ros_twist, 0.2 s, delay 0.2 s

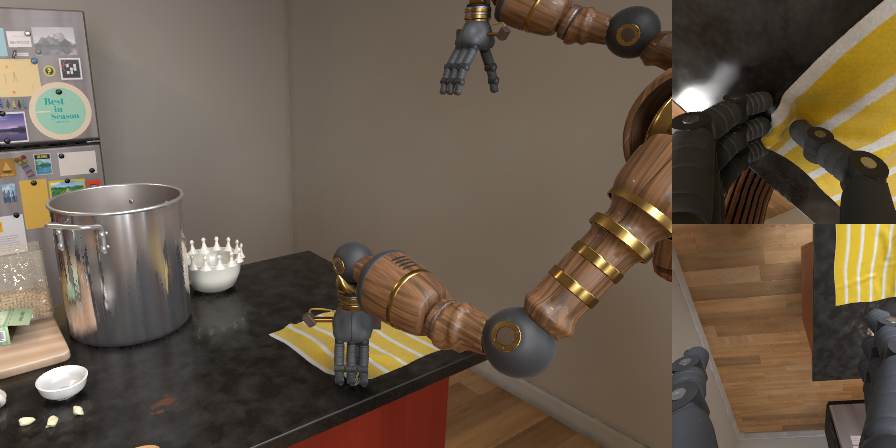R 665 15 1461, 0 0 -100, 0 100 0, 126, tips 0 -75 145, 23 74 147, 0 74 147, -23 74 147. L 516 471 931, 0 0 -100, 76 -65 0, 15, tips 0 14 142, 23 -18 145, 0 -19 145, -23 -19 145. Camera -248 1030 1514, 79 -54 -28, -56 -83 0

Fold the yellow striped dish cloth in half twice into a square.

right_twist: {linear: {x: 0.000, y: 0.000, z: 0.000}, angular: {x: 0.00, y: 0.00, z: 0.00}}
right_gripper: {position: 0.126}
right_thumb: {thumb_x: 0.000, thumb_y: 0.000, thumb_z: 0.000}
right_index: {index_x: 0.000, index_y: 0.000, index_z: 0.000}
right_middle: {middle_x: 0.000, middle_y: 0.000, middle_z: 0.000}
right_ring: {ring_x: 0.000, ring_y: 0.000, ring_z: 0.000}
left_twist: {linear: {x: 0.011, y: -0.010, z: -0.001}, angular: {x: 0.00, y: 0.00, z: 0.00}}
left_gripper: {position: 0.000}
left_thumb: {thumb_x: 0.000, thumb_y: -0.009, thumb_z: -0.005}
left_index: {index_x: 0.000, index_y: 0.012, index_z: -0.001}
left_middle: {middle_x: 0.000, middle_y: 0.008, middle_z: -0.003}
left_ring: {ring_x: 0.000, ring_y: 0.010, ring_z: -0.003}
